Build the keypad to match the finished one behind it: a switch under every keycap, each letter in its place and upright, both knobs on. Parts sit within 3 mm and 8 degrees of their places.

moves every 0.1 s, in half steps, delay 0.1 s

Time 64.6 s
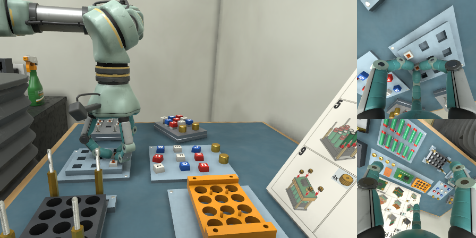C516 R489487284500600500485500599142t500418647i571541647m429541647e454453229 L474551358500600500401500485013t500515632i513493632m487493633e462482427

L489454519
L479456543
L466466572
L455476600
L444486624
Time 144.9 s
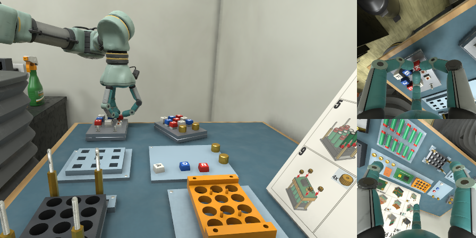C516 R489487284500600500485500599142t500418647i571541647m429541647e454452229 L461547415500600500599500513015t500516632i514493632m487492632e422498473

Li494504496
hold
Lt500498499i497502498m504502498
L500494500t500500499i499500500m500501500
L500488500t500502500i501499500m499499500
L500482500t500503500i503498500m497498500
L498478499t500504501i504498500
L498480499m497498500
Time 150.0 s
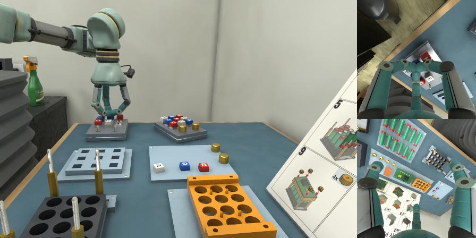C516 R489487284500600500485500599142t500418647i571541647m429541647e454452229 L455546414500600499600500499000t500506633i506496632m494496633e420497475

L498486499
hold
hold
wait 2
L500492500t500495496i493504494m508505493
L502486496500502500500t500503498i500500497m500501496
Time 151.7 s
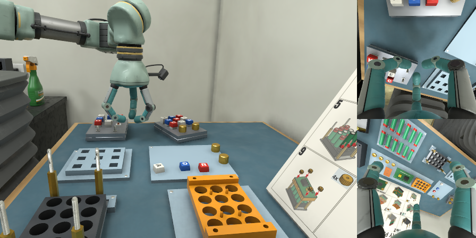C516 R489487284500600500485500599142t500418647i571541647m429541647e454452229 L476543390499600500586501449025t500520633i517490633m482490633e447491453

L606496375499574497500e577480361
L604498379499572497500
L592504389499566497500
L582514402499560497500
L564524422499552497500
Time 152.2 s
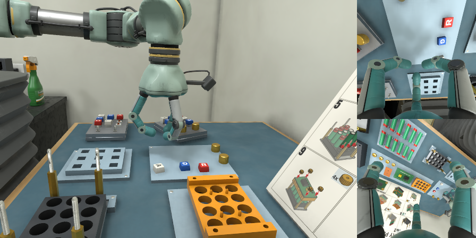C516 R489487284500600500485500599142t500418647i571541647m429541647e454452229 L497543365499600500551501414025t500520633i518490633m482490633e462486426

L549532443499544497500
L527534466498530499500
L512532484498518499500
L504524497
L499516502
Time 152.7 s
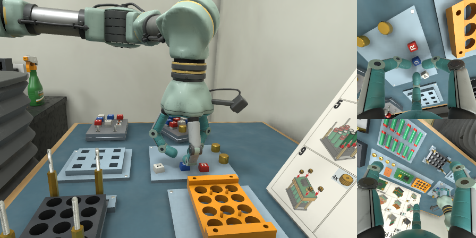C516 R489487284500600500485500599142t500418647i571541647m429541647e454452229 L507549354499600500525500403025t500520633i518490633m482490633e466487411

hold
L497504501
hold
hold
hold
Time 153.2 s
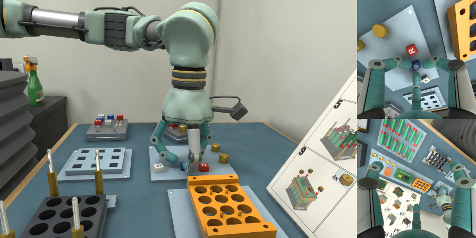C516 R489487284500600500485500599142t500418647i571541647m429541647e454452229 L507552353500600500524500403025t500520633i518490633m482490633e466489411

hold
hold
L496496503
hold
L496496505
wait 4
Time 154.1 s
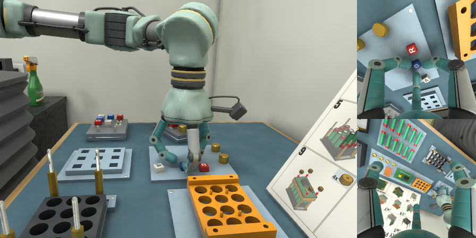C516 R489487284500600500485500599142t500418647i571541647m429541647e454452229 L507552354500600500524500403025t500520633i518490633m482490633e466489411

L498502504t500495500i495503500m504503500
L498504504500502500500
Lt500495500m505502500
Lt500496500i495503500m505502500
Lt500501499i499501499m501500499
Lt500499498i496502497m504502497
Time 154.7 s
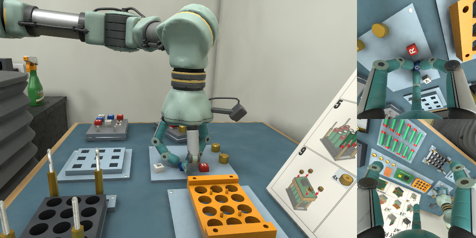C516 R488487284500600500485500599142t500418647i571541647m429541647e454452229 L507552354500600500523500403015t500515633i513492634m486492634e466489411

Lt500498497i495503495m505503496
Lt500498499i496502497m504502498
L497490501
L496482503500498500500
L495466506500492500500
L487454514500482500500
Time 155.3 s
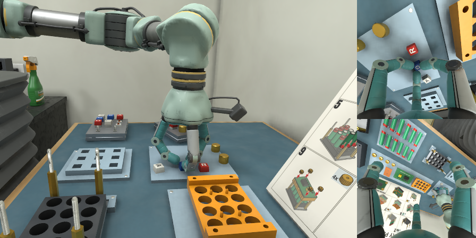C516 R489487284500600500485500599142t500418647i571541647m429541647e454452229 L507551354500600500524500403015t500516632i513493633m486493633e466488412

L473448529500470500500
L453450548500456500500
L432462574500444500500e476500593
L411474595500434500500e461516614
L399486611500426500500i495502497m504502497
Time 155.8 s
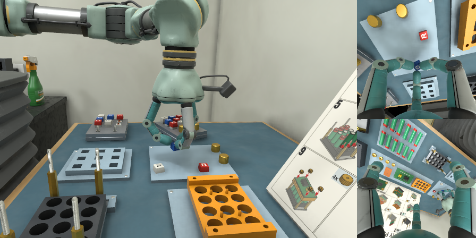C516 R489487284500600500485500599142t500418647i571541647m429541647e454452229 L502543360500600500543500410015t500516632i513493633m486493633e464485420

L391490619500420500500t500497499i494502497m505503497
L387496621500414500500t500497498i494502496m505503496
L384500618499412502500
L392500611499412502500
L403500602501416503500
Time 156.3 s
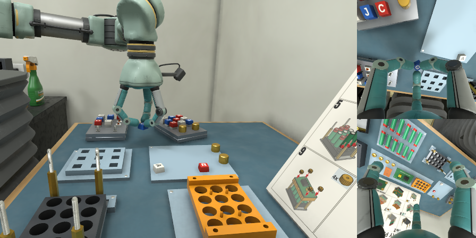C516 R488487284500600500485500599142t500418647i571541647m429541647e454452228 L479542385501600499587499451015t500516632i513493633m486493632e448491451

L419502588501420503500
L435502571501426503500
L451504552502436501500e450530545
L467504537500446500500e465524528
L478506523500460500500i495502497m504502497e477522516
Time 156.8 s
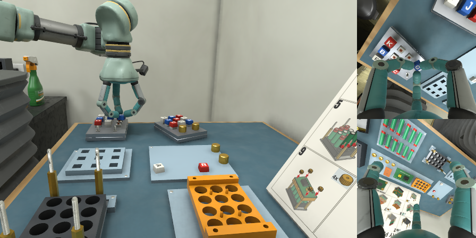C516 R488486284500600500485500599142t500418647i571541647m429541647e454452228 L465542399500600500600500496015t500516632i513493633m486493632e437495463

L490506513500474500500t500498499i496501498m504502498
L496504505
L497504501
L497502501502498501500
hold
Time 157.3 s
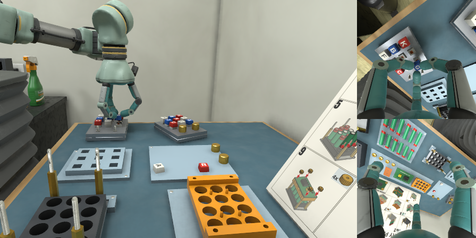C516 R489486284500600500485500599142t500418647i571541647m429541647e454452229 L463544402501600500599500515015t500516632i513493633m486493632e434498465

hold
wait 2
L498498499
L499498497
hold
hold
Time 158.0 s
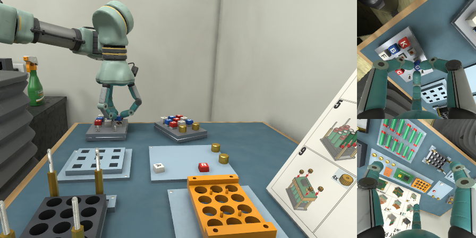C516 R489487284500600500485500599142t500418647i571541647m429541647e454452229 L463544402500600500599500515015t500516632i513493633m486493632e434498465

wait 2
L497502501498506499500t500497498i494502497m505503497
L498508504498512499500t500496498
L496512503
L499514502500508500500
L498512499i494503496
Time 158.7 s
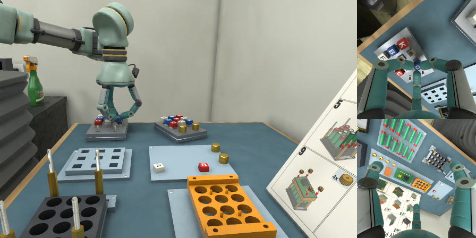C516 R489487284500600500485500599142t500418647i571541647m429541647e454452229 L463545403500600500599500511015t500516632i513493633m486493632e434499465

L498512499
L498510499
Lm506504496
Lt500496497i493504495m507504495
Lt500495497i492504495
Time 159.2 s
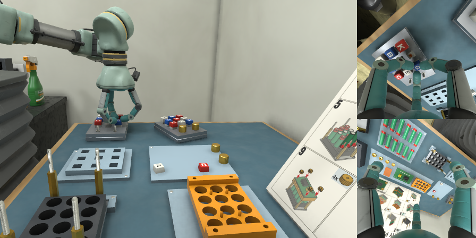C516 R488486284500600500485500599142t500418647i571541647m429541647e454452229 L463547403500600500600500510015t500516632i513493633m486493632e433500465

L498500499m508505495
L498496499
hold
L498496499
hold
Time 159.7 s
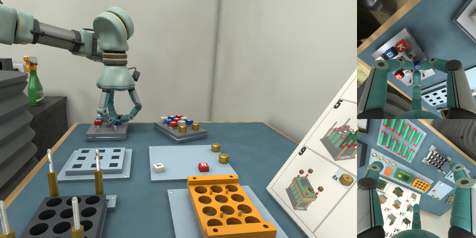C516 R489487284500600500485500599142t500418647i571541647m429541647e454452229 L463547403500600500600500510015t500516632i513493633m486493632e433500465

hold
L498494499t500497498i496502497m504502497
L498492499t500500499i499500500m500499500
L499486497500498500500t500502500i501499500m499499500
L503478495500494500500t500503500i503498500m497498500
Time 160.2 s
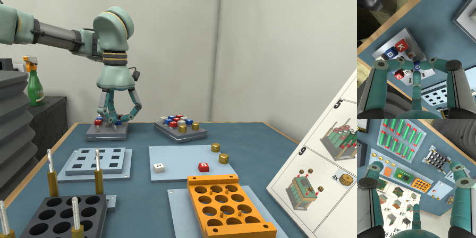C516 R489486284500600500485500599142t500418647i571541647m429541647e454452229 L463547403500600500600500510015t500516632i513493633m486493632e434500465

L514478484500482500500t500504500i504498499m496498500
L532480471500466500500t500503500i504498500
L554486451500448500500
L573490430500432500500
L593494411500418500500e584504402
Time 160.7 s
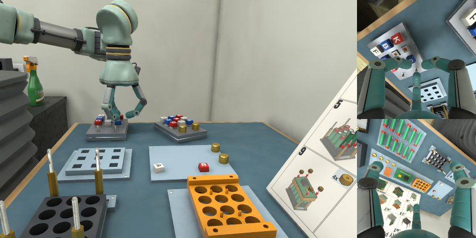C516 R488486284500600500485500599142t500418647i571541647m429541647e454452229 L467544399500600500597500524024t500520632i517490633m483490632e438499461

L609496397500408500500e589492387
L620496386500402500500e588484376
L624496382501398498500e585476363
L625498382501396498500e576478354
L625498382501398498500e566474347
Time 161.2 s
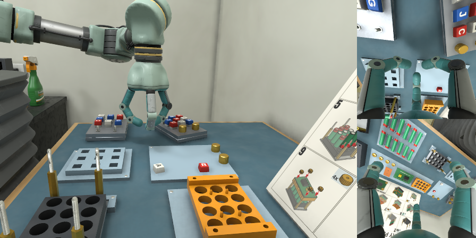C516 R489487284500600500485500599142t500418647i571541647m429541647e454452229 L489543379499600500565501576024t500520632i518490633m482490632e455497439

L614500390499402497500e553476350
L603506400499410497500e539482357
L582520421499420497500e524494379
L563530441499434497500e514504400
L540536466499452497500
